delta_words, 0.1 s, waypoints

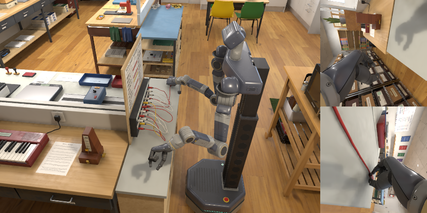R 88 1207 1890, 3 70 71, -98 -12 16, 7, tips 15 32 124, 16 63 125, 6 44 74, -10 40 66, -22 39 59. L -36 1032 839, -33 71 -63, 89 0 -46, 13, tips 15 -27 125, 15 -67 125, 6 -43 74, -10 -40 66, -22 -39 59. Base. Camera 1222, 0 61 79, 100 1 0

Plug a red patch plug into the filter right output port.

R right 1 down 8 near 1 ccw 1 open 4t501497500i500502500m500500500r500500501l500500500 L right 0 tipaway 0 close 1t500499500i500500500m500501499r500500499l500500500 B500500500
